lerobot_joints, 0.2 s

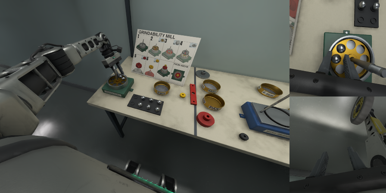R joints -39 15 6 78 -141 33 -55, 94 -328 488, 18 11 -98, -50 87 0, 50. L joints 77 39 -76 35 -76 91 -105, 556 349 886, -8 -42 -90, -99 17 1, 30. Torso joints 403. Base. Camera 113 25 1272, 61 21 -76, 33 -94 0
{"right_j1.pos": -38.7, "right_j2.pos": 15.3, "right_j3.pos": 5.5, "right_j4.pos": 77.5, "right_j5.pos": -141.3, "right_j6.pos": 33.4, "right_j7.pos": -55.0, "right_grip.pos": 46, "left_j1.pos": 76.6, "left_j2.pos": 39.0, "left_j3.pos": -75.8, "left_j4.pos": 35.2, "left_j5.pos": -76.3, "left_j6.pos": 91.5, "left_j7.pos": -104.8, "left_grip.pos": 27, "t1.pos": 402.8, "forward.pos": 0.0, "left.pos": 0.0, "turn_left.pos": 0.0}

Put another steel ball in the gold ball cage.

{"right_j1.pos": -38.7, "right_j2.pos": 15.3, "right_j3.pos": 5.5, "right_j4.pos": 77.5, "right_j5.pos": -141.3, "right_j6.pos": 33.4, "right_j7.pos": -55.0, "right_grip.pos": 46, "left_j1.pos": 77.9, "left_j2.pos": 39.8, "left_j3.pos": -75.7, "left_j4.pos": 36.9, "left_j5.pos": -76.3, "left_j6.pos": 92.7, "left_j7.pos": -103.4, "left_grip.pos": 27, "t1.pos": 402.8, "forward.pos": 0.0, "left.pos": 0.0, "turn_left.pos": 0.0}
